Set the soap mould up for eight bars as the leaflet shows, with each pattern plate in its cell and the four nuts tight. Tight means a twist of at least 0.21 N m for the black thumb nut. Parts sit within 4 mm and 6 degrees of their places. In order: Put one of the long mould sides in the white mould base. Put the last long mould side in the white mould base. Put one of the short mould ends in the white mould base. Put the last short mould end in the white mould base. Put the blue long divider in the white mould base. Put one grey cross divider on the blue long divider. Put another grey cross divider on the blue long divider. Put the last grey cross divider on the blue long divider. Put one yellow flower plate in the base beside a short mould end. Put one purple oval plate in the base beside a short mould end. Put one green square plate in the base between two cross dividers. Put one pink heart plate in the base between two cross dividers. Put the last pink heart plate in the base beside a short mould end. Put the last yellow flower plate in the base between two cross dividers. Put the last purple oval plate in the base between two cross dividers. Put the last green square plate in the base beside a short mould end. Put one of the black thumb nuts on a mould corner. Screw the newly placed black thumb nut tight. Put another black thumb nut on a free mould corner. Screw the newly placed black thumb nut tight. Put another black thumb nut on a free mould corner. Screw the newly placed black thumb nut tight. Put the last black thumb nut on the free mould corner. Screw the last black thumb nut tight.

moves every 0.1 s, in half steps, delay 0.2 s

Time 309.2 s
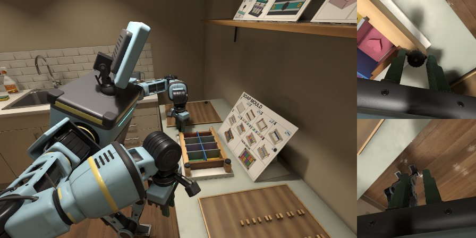C529 R485621333500600500462500407022e420577294 L495649480500600501421499562036e479601554

L500500500500382500500
L500500500500382500500
L500500500500386500500e500496500
L500500500500386500500
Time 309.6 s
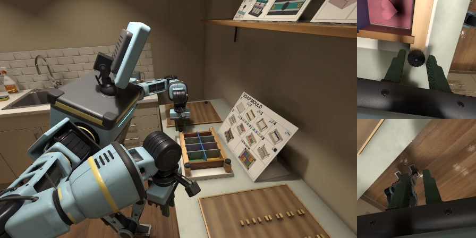C529 R485621333500600500462500407022e420577294 L495649480500600501403500478036e479601554

L500500500500388500500
L500500500500388500500
L500500500499390498500e498496501
L500500500499390498500
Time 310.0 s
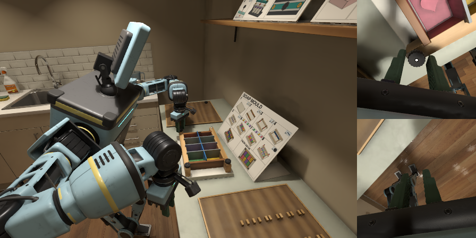C529 R485621333500600500462500407022e420577294 L495649480500600501453501412036e479601554

L500500500500388500500
L500500500500388500500
L500500500500388500500e502496499
L500500500498388501500
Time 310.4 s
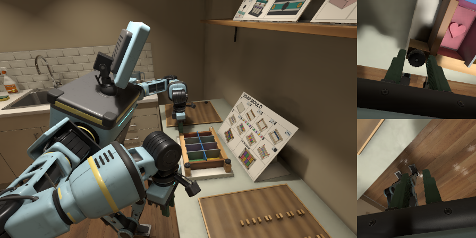C529 R485621333500600500462500407022e420577294 L495649480501600501535501406036e479601554

L500500500499388498500
L500500500499390498500
L500500500500408500500e500496500
L500500500500448500500
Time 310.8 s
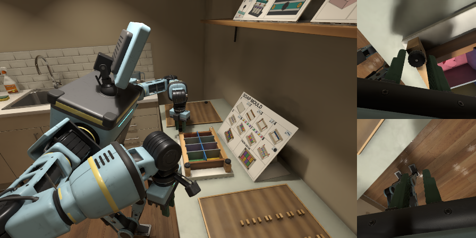C529 R485621333500600500462500407022e420577294 L495649480501600501593499465036e479601554

hold
hold
hold
L500500500500548500464
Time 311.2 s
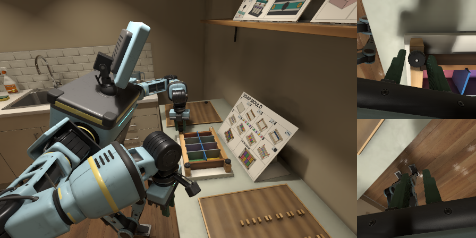C529 R485621333500600500462500407022e420577294 L495649480501600501599499487036e479600554

L500498500499594503500
L500498500501610502500
L500498500500612500500e500496500
L500498500500616500500
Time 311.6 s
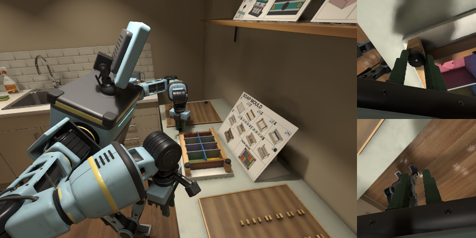C529 R485621333500600500462500407022e420577294 L495649480500600501577500436027e479601554

L500498500501616502500
L500498500501618502500e501496502
L500498500502618499500
L501498502502618499500
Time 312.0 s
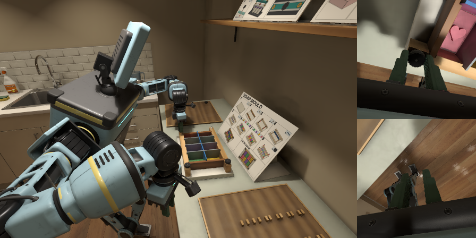C529 R485621333500600500462500407022e420577294 L495649480500600501500501400027e479600554

L501498502502616499500
L501498502502614499500e502496496
L501498502502614499500
L501498502502612499500
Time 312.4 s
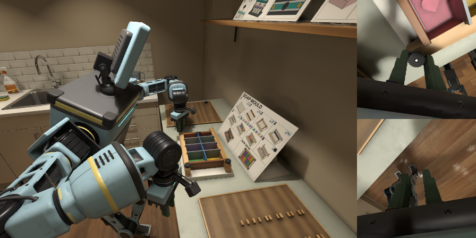C529 R485621333500600500462500407022e420577294 L495649480500600501423501437027e479601554

L501498502502612499500
L501498502502612499500e500494500
L501498502502612499500
L501498502502612499500
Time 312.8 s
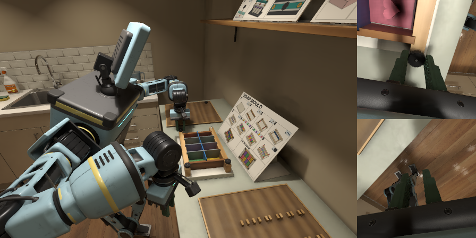C529 R485620333500600500462500407022e420577294 L495649480500600501404500528027e479601554

L501498502502612499500
L501498502501612497500e500494500
L501498502499612498500
L501498502500612500500
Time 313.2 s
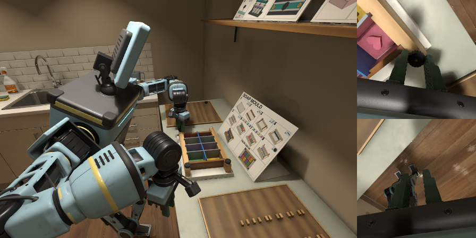C529 R485621333500600500462500407022e420577294 L495649480500600501448499585027e479601554

L501498502500610500500
L500498500500610500500e500496500
L500498500500612500500
L500498500500614500500
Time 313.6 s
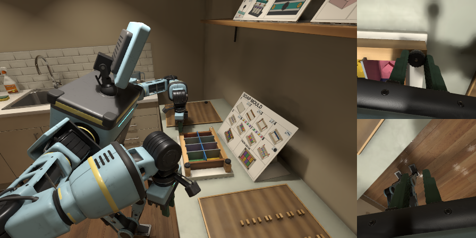C529 R485620333500600500462500407022e420577294 L495649480500600501539499592027e479601554

L500498500500612500500
L500498500500604500500e499494503
L500498500500564500500
L500498500500522500500
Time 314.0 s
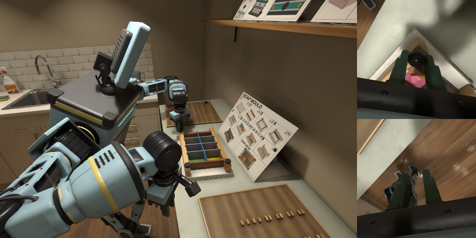C529 R485621333500600500462500407022e420577294 L495649480500600501590499543027e479600554

L500498500500504500500
hold
L500498500500492500514
L500496500500452500509
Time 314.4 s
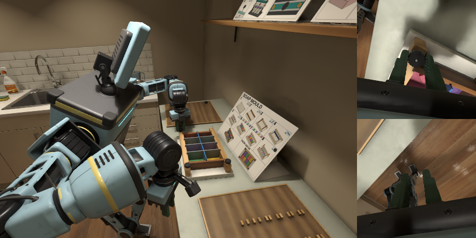C529 R485621333500600500462500407022e420577294 L495649480500600501594500533027e479600554

L500496500500412500500
L500498500500392500500
L500500500502388499500e503496501
L500502500500388500500
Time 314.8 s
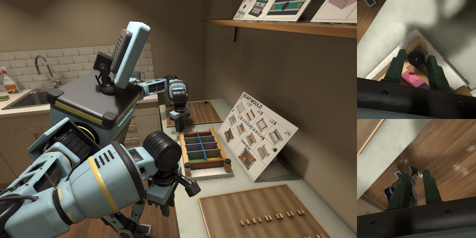C529 R485621333500600500462500407022e420577294 L495649480500600501562499579036e479601554

L500500500500390500500
L498500501500390500500
L498500501500388500500e498496501
L500500500500386500500
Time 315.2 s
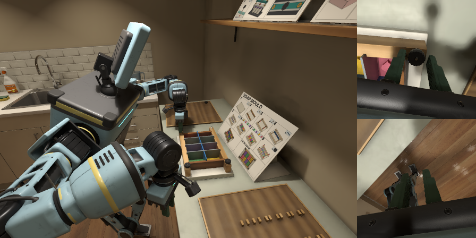C529 R485621333500600500462500407022e420577294 L495649480500600501483499598036e479601554

L502500499500384500500
L500502500500382500500
L500500500500382500500e499496503
L500500500500382500500
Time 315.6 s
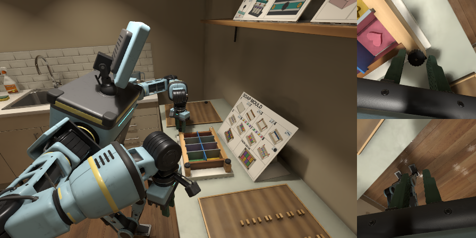C529 R485621333500600500462500407022e420577294 L495649480500600501413500549036e479601554

L500498500500384500500
L500500500500384500500
L500500500500382500500e499496503
L500500500500384500500
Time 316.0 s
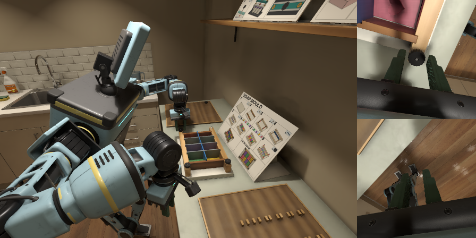C529 R485621333500600500462500407022e420577294 L495649480500600501407501463036e479601554

L500500500500386500500
L500500500500388500500
L500500500500388500500e499496503
L500500500499388498500
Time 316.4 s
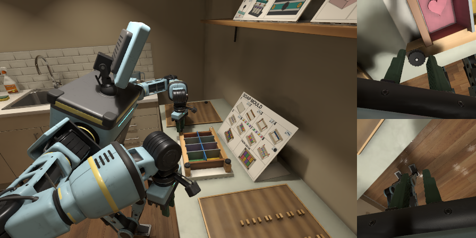C529 R485621333500600500462500407022e420577294 L495649480500600501478501402036e479601554

L500500500499388498500
L500500500498390501500
L500500500498388501500e498496501
L500500500500388500500
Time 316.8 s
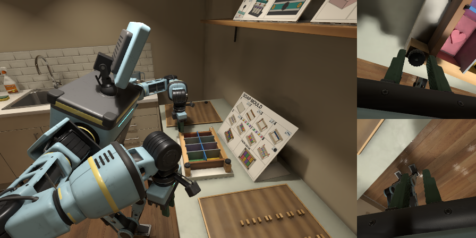C529 R485621333500600500462500407022e420577294 L495649480500600501550500414036e479601555

L500500500500388500500
L500500500500400500500
L500500500500440500500
L500500500
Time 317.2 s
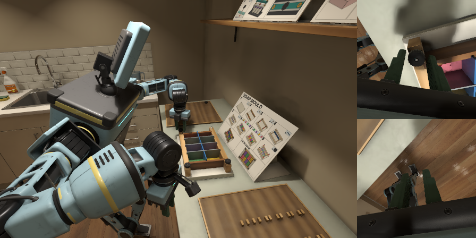C529 R485621333500600500462500407022e420577294 L495649480501600501597500478036e479601554

hold
hold
L500502500500546500464e500494500
L500502500500592500500
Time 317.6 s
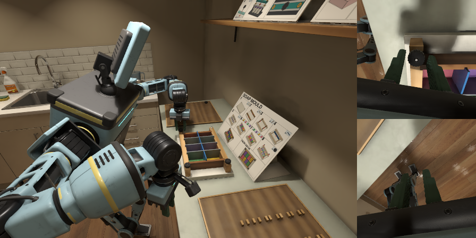C529 R485621333500600500462500407022e420577294 L495649480500600501599500486036e479601554

L500502500502608499500
L500500500500608500500
L500500500500608500500e500496500
L500500500500608500500
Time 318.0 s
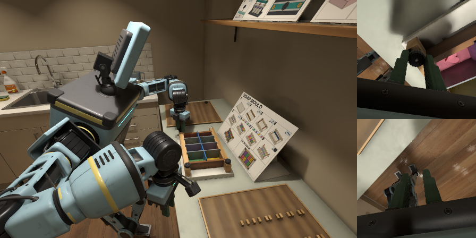C529 R485621333500600500462500407022e420577294 L495649480501600501563500422026e479601554

L500500500500608500500
L500500500500608500500
L500500500500608500500e500496500
L498500501500608500500
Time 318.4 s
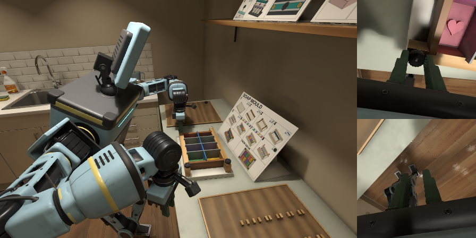C529 R485621333500600500462500407022e420577294 L495649480500600500486501401026e479601554

L498500501500608500500
L498500501502606499500
L498500501502586499500
L500500500502566499500e502494499
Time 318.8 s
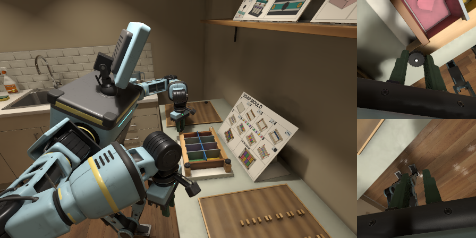C529 R485621333500600500462500407022e420577294 L495649480500600500418500442026e479601554

L500500500502556499500
L499500503502554499500
L499500503500554500500
L501500502500554500500
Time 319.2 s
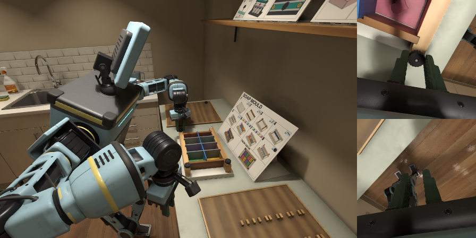C529 R485621333500600500462500407022e420577294 L495649480500600501400500490026e479600554

L501500502502554499500
L501500502502554499500
L501500502500554500500
L501500502500552500500e500494500
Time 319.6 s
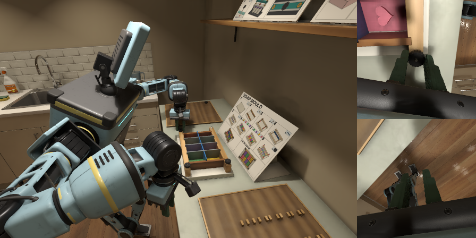C529 R485621333500600500462500407022e420577294 L495649480500600501405500531026e479601554

L500500500500498500500
hold
hold
hold
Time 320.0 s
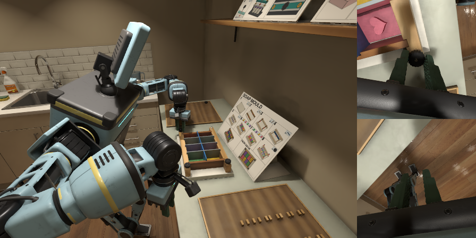C529 R485621333500600500462500407022e420577294 L495649480500600501406500535026e479600554

hold
L500500500500522500500
L500500500500542500500
L500500500500532500500
hold
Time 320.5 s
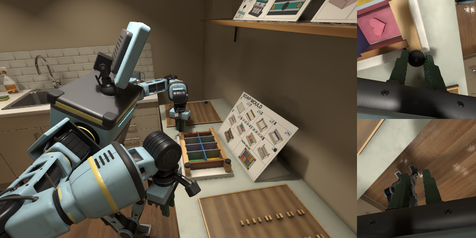C529 R485621333500600500462500407022e420577294 L495649480500600501413499549026e479600554

hold
L500500500500508500500
L500500500500514500500
L500500500500512500500
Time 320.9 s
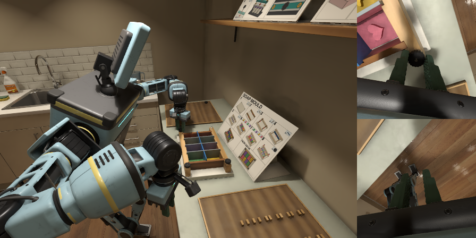C529 R485621333500600500462500407022e420577294 L495649480500600501416499554026e479601554

hold
hold
L500500500500502500515
L500500500500502500509
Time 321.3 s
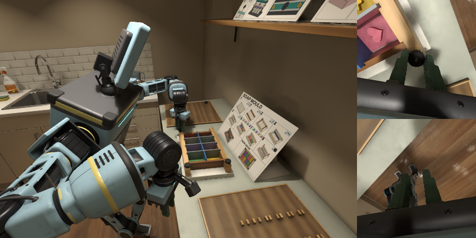C529 R485621333500600500462500407022e420577294 L495649480500600501418499558026e479601554

hold
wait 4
L500498500
L500494500
L500482500
